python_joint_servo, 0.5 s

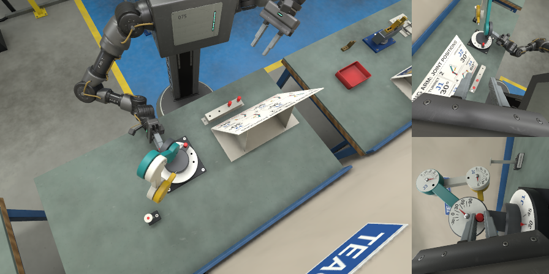R joints 14 51 -55 124 52 -19 99, 550 -304 116, 97 12 19, 21 -26 -94, 17. L joints 132 39 -77 116 -70 34 124, 428 111 424, 24 -54 -81, -91 -41 1, 40. Torso joints 689. Base. Camera 843 -278 965, -31 18 -93, 35 93 7
right.servo_j([0.241, 0.885, -0.957, 2.170, 0.905, -0.330, 1.729])
right.gripper.move(0.017)
left.servo_j([2.311, 0.683, -1.351, 2.016, -1.224, 0.596, 2.161])
left.gripper.move(0.040)
torso.move(0.689)
base.move(0.000, 0.000, 0.000)

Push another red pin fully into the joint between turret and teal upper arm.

right.servo_j([0.237, 0.887, -0.956, 2.175, 0.908, -0.331, 1.726])
right.gripper.move(0.040)
base.move(0.000, 0.000, 0.001)
